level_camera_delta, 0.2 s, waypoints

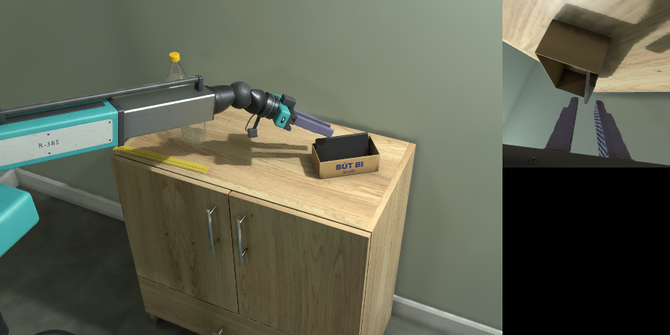R 164 1041 1445, 87 48 4, -15 19 97, 26. Camera 1943, -3 63 78, 100 4 0

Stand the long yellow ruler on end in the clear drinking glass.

R353505504511522537534
